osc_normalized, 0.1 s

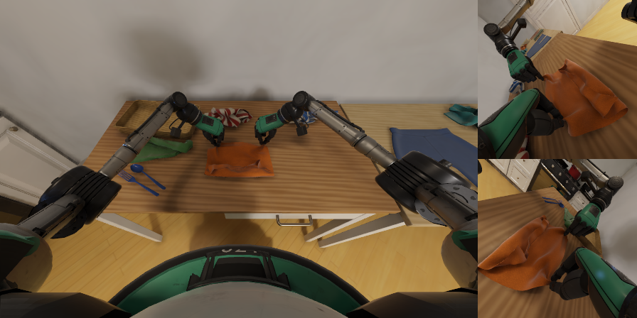R 535 -97 878, 7 4 -100, 0 100 4, 0, tips 14 36 125, 18 48 125, 6 45 63, -10 43 56, -22 42 51. L 525 91 876, 7 -4 -100, 7 100 -3, 0, tips 14 -43 125, 17 -52 126, 6 -45 63, -10 -43 56, -22 -42 51. Base. Head 0 52. Camera 95 0 1376, 58 0 -82, 0 -100 0

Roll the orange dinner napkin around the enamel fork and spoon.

[-0.035, -0.019, 0.023, -0.013, -0.025, -0.002, 1.00, 0.000, 0.000, 0.000, 0.000, 0.000, 0.000, 0.000, 0.000, 0.000, 0.000, 0.000, 0.000, 0.000, 0.000, 0.000, -0.025, 0.003, 0.028, 0.002, -0.024, 0.025, 1.00, 0.000, 0.000, 0.000, 0.000, 0.000, 0.000, 0.000, 0.000, 0.000, 0.000, 0.000, 0.000, 0.000, 0.000, 0.000, 0.000, 0.000, 0.000, 0.000, 0.000]
